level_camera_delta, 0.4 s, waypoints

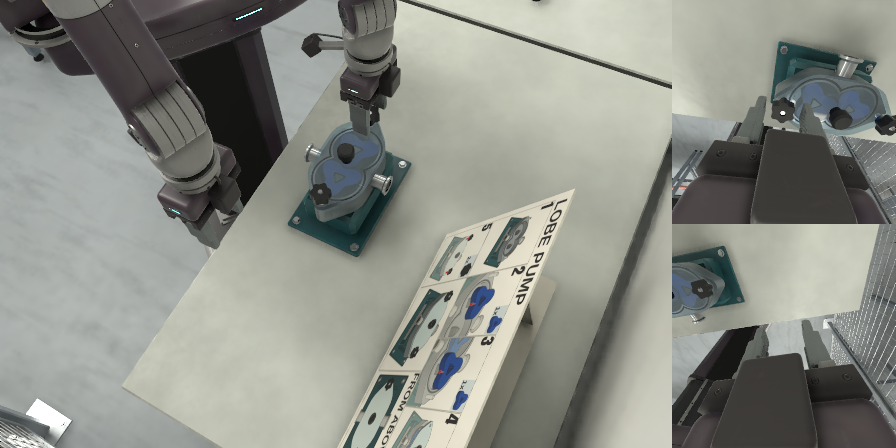R -211 711 386, 0 100 0, -46 0 -89, 49. L -7 807 628, -1 100 -1, -48 -1 -87, 49. Base. Camera 943, -7 88 47, 100 8 0

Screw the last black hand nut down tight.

R500500500 L500500500500500500497 B500500500
